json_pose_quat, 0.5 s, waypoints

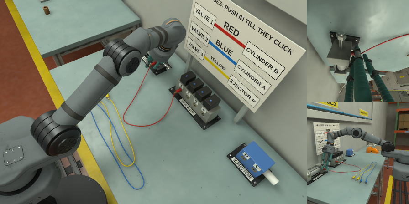R 705 208 54, 0 42 -91, -58 -73 -35, 34. Base. Camera 282 -383 787, 34 45 -83, 82 -56 3
{"arm": {"position": [0.705, 0.208, 0.054], "rotation": [0.208, -0.929, 0.300, 0.065], "gripper": 0.034}, "base": [0.000, 0.000, 0.000]}

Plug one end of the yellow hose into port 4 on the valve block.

{"arm": {"position": [0.663, 0.200, 0.086], "rotation": [0.183, -0.950, 0.250, -0.024]}}
